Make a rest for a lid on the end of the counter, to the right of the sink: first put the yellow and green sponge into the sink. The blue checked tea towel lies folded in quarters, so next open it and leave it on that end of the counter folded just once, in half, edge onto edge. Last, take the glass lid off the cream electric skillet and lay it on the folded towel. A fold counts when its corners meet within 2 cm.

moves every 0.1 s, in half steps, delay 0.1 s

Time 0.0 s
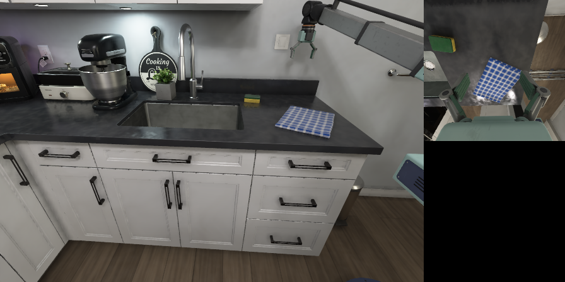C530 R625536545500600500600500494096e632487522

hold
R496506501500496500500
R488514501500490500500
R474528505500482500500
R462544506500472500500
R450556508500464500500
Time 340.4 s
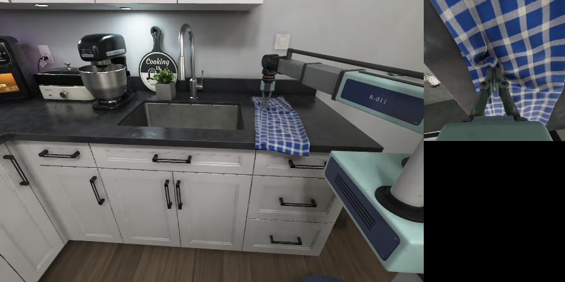C530 R578594521502600502596499472002e585539497

hold
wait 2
R502500499500500500511
R502498499
hold
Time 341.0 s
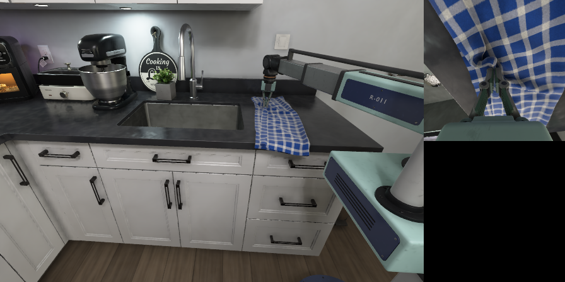C530 R578595521501600502596500472002e586539496

hold
hold
R500498500
R500482500
R499462498
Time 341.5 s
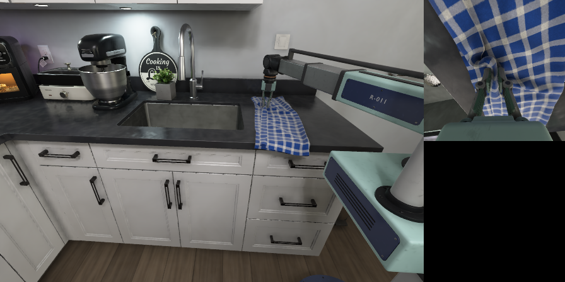C530 R578594521501600502596500472013e586538496

R498438499500500500503
R498428501500498500504
R497440503500486500500
R497464505500472500500
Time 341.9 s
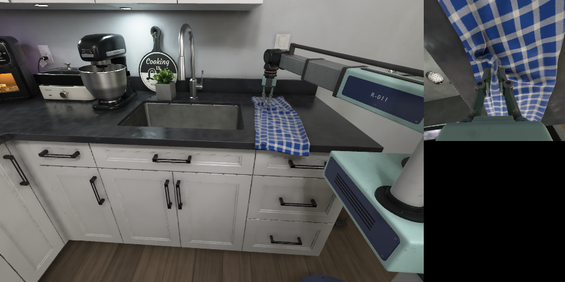C530 R578586521501600502596500472018e586532496

R497484505500460500500
R497492505498454501503
R498494507498450501500
R496494507498450501500
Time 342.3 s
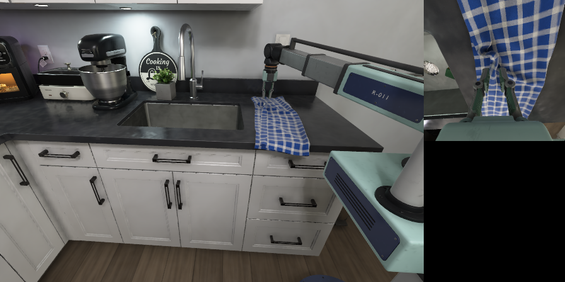C530 R578582522500600502600500490020e586527497

R496496509500450500500
R496496509500450500503
R496496509500450500500
R496496509500450500500
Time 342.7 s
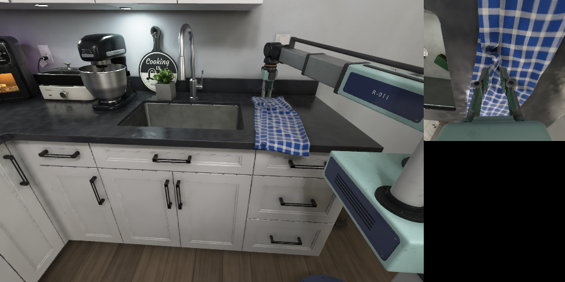C530 R577581523500600501598500518023e585527499

R494496510500450500500
R494496510500450500503
R494496510500450500500
R496496509499450498500
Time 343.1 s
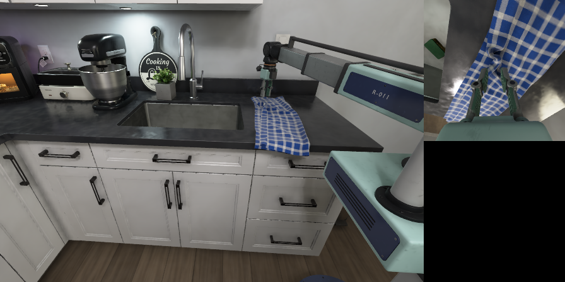C530 R577580525500600501589500545026e585526500

R496496509499450498500
R496498509499450498504
R496498509498450501500
R496496509498450501500
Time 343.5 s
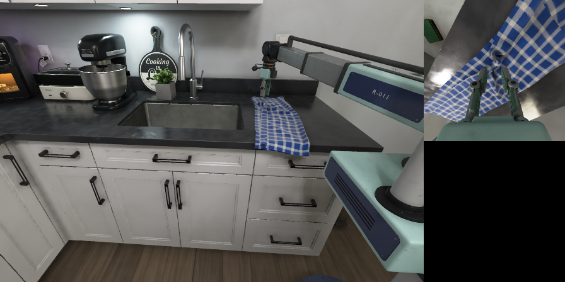C530 R576580526500600501573499568030e584526502

R497496511500450500500
R495496512500450500503
R494496510500450500500
R496496509500454500500
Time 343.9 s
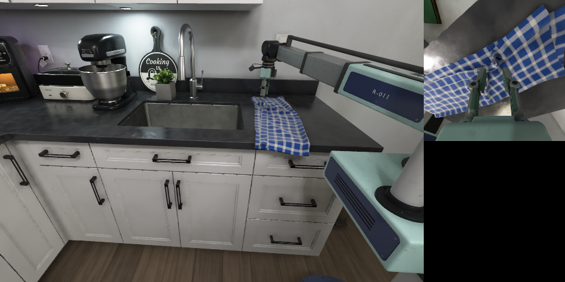C530 R575579528500600500551500586033e584525504

R496496507500462500500
R497498505500472500500
R499500502500482500500
hold
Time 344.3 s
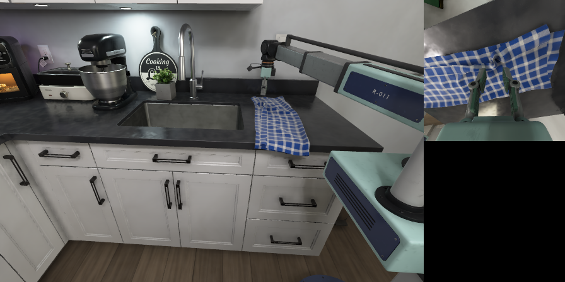C530 R575579529500600500530500595033e583525505

R500500500
hold
hold
R499500498498506501500
R501502496499514502503
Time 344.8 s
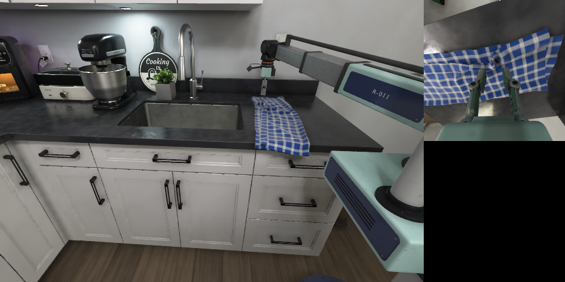C530 R575579529500600500526500597033e583525506

R500502494497526505500
R502504491496536507505
R501504489494542510500
R501506487494546510500
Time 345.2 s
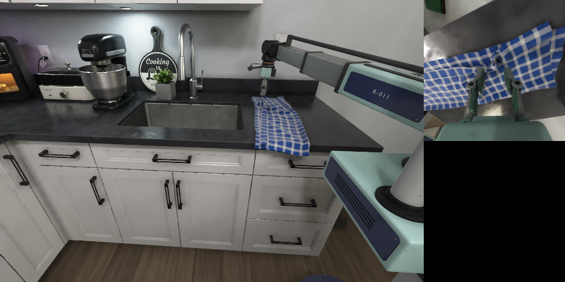C530 R575579528497600499540502592039e584525505

R501504487495548512500
R501504487495548512504
R501504489493548512500
R501506489493548512503
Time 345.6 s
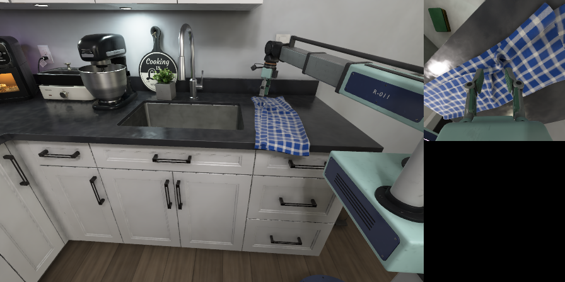C530 R575580526490599498562508578043e588526504

R502506491493550510500
R502506491494550510500
R502504491494548510500
R500504492495548512504
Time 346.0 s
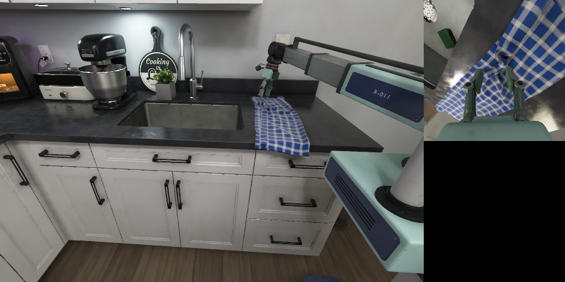C530 R575581525483599498580515558047e591527502

R502504493495548512500
R502506493495548512500
R503506495494548510503
R503506495493548510505
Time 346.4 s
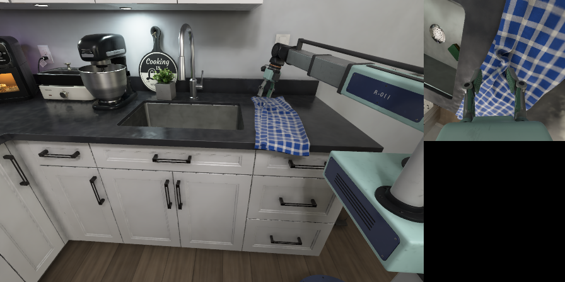C530 R575581523477597500592522534053e595528500

R503506495493548510500
R503506497495548512500
R504506499495548512500
R504506501495548512504
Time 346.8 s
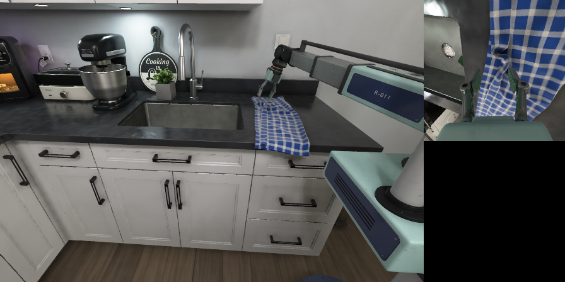C530 R576582523471596504596528507056e598530497

R504506501494546510500
R502510501496540507500
R501522498497526505500
R501536498499514502500
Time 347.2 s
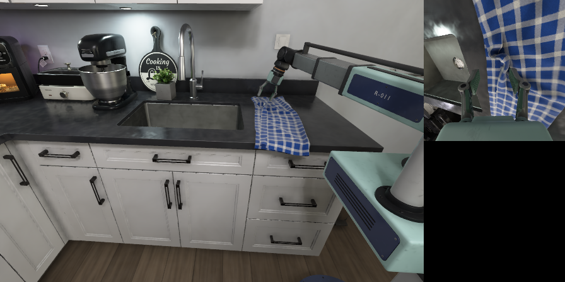C530 R576584523468594509593533482060e601532494

R499548496
R496550499
R490538501
R484522502
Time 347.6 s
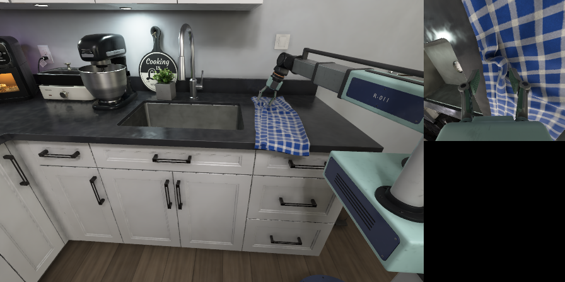C530 R576591523467594510592534479060e601537493

R480508504
R479498506
R481492505
R483488505500500500495
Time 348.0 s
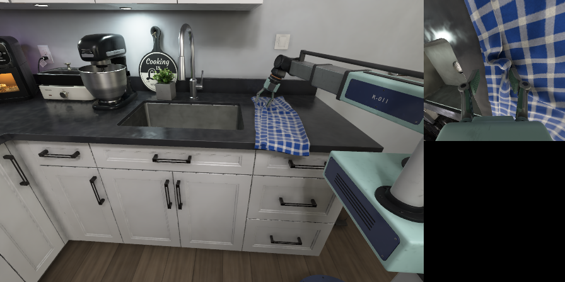C530 R573592523467594510592534479060e598540493

R483490505498500494500
R485492504497500488491
R485496504496500485500
R486496502496500485500
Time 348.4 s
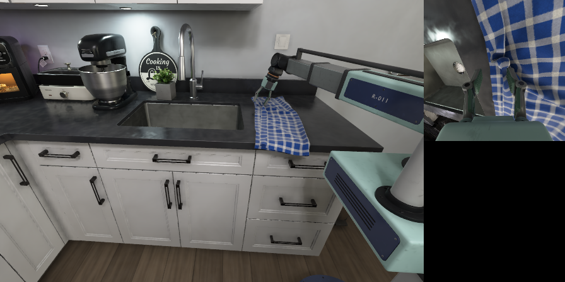C530 R570591524471595509593530478050e595538495

R490498501
hold
R498500501499500498500
hold
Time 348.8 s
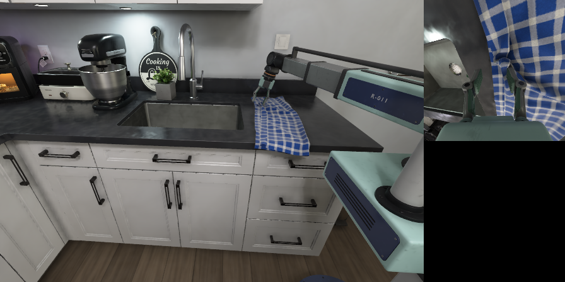C530 R569590524476597507594525478050e590537496

hold
R492504500500500494500
R484506500499500488500
R475512499498500484500
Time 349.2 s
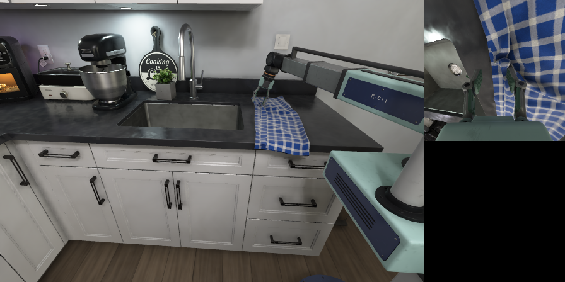C530 R568591524478597507595523478050e589537496

R473514499495500483500
R472518497495500483500
R474520497495500483500
R476520496
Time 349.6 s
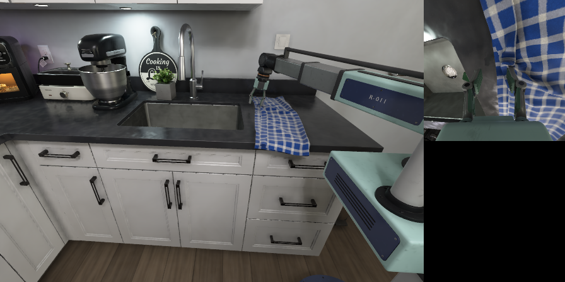C530 R564593524487599505597514478050e581537498

R483518499498500492500
R489514499
R494504500
R498488499
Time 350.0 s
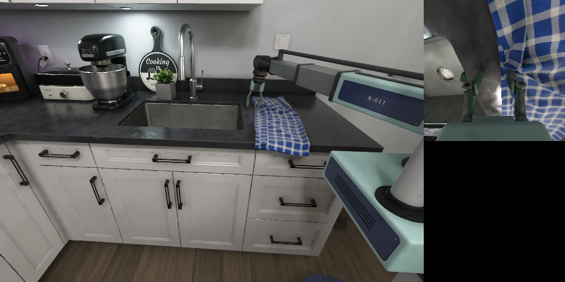C530 R561596524492600504597509477050e575540498

R502468499
R506452498
R514446498501500504506
R533456493503500510500
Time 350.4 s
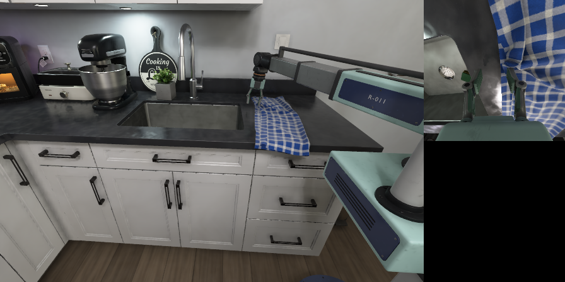C530 R561591524492600504597509477050e575537498

R551472490504500515510
R561488487505500517500
R555496489505500517500
R537498492
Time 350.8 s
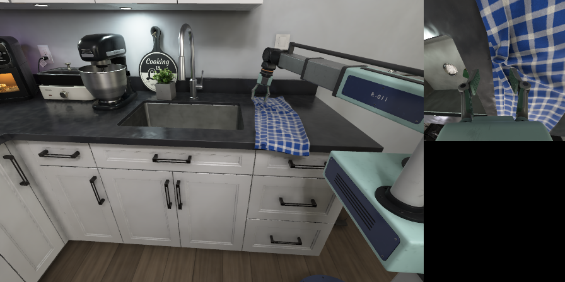C530 R569586522484599506596517478060e585532496

hold
hold
hold
R503498503500500506500
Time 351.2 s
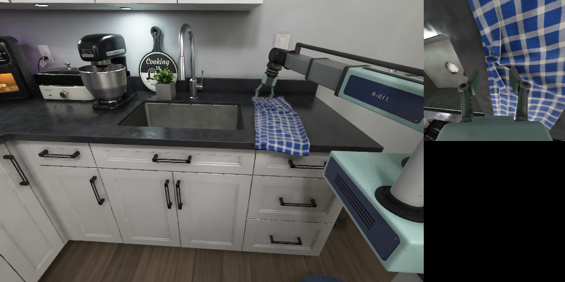C530 R572586521480598507595521478060e591532493

R506496507502498514495
R513496511503498524500
R518494514505496532491
R521494515507496540500
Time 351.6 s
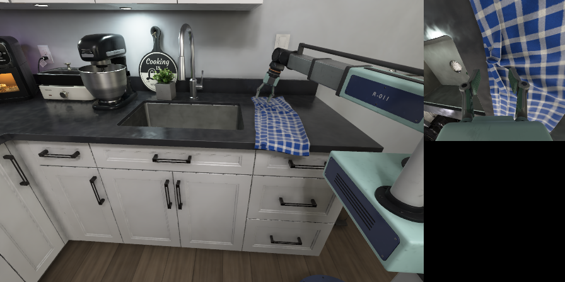C530 R574585522472596508593529479051e595533494

R523494516508494543497
R524496518507494548500
R526496520507494548496
R526498520507494548500
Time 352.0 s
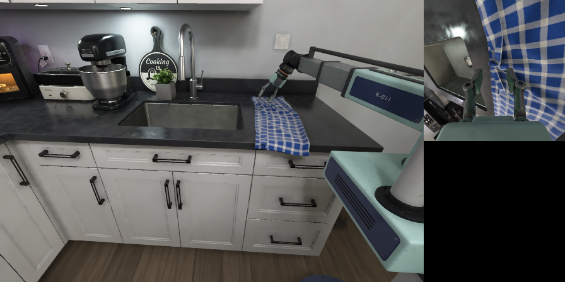C530 R577585525450586510584551483045e608536494

R526498520507494548497
R524502518507494546500
R522504519508496543500
R515510517506496536500
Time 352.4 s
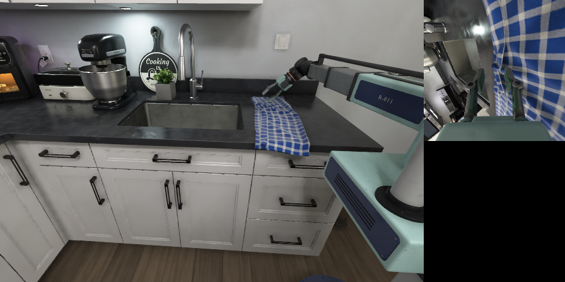C530 R581585528429570511569572489041e623544497

R506514515506498527500
R495524512
R486530510502500508500
R487524506
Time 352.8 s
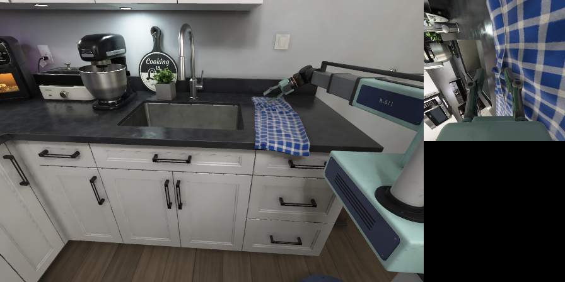C530 R582587530419558512557581492041e630552498

R492516502
hold
hold
hold
R494506500500500500495
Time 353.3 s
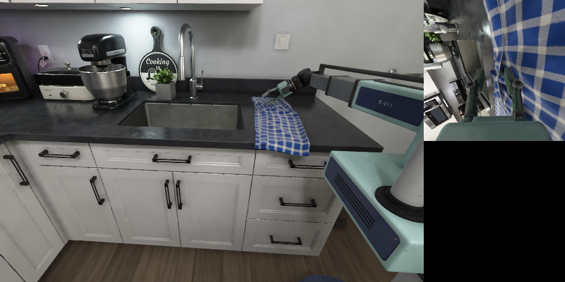C530 R581590531419557512557582492041e629555499

R489510499500500500492
R483514499
R483512499
R484510500
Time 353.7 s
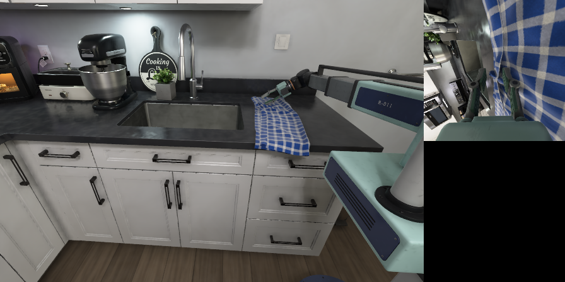C530 R580591531419557512557582492033e627556499

R484506502500500500497
R484504502
R484502502
R484500500
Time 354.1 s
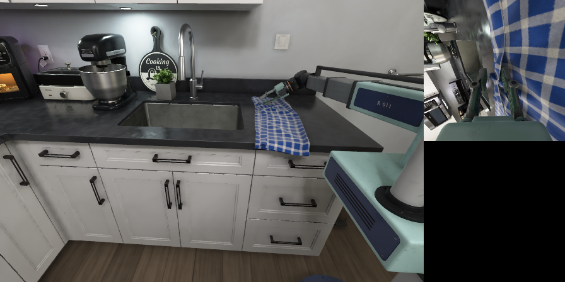C530 R577592531419557512557582492030e625558499

R484498502
R488498501
hold
hold
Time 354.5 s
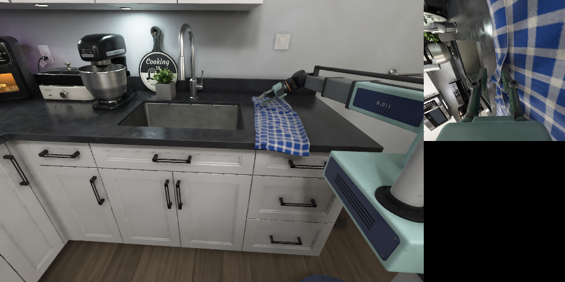C530 R574592531419557512557582492030e623557499

hold
R502502499500500500493
R504506499500500500486
R504508499
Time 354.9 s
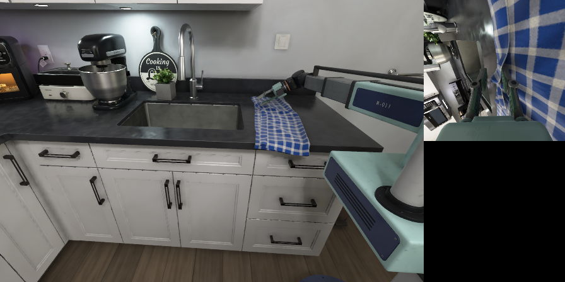C530 R574592531419557512557582492024e623557499

R504508499500500500493
R502508499
R504508499
R502508499
